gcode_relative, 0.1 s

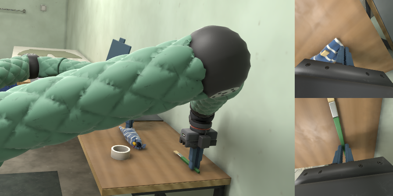R 818 -17 18, 0 0 -100, 100 -4 0, 9. L 741 370 15, -1 0 -100, 87 50 0, 3. Camera 215 -846 476, 43 87 -24, 90 -41 11

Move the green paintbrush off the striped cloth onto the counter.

T1 G91 G1 X0.0 Y0.0 Z0.0 A0.0 B0.0 C0.0 S26.4
T2 G91 G1 X0.0 Y0.0 Z0.0 A0.0 B0.0 C0.0 S6.5
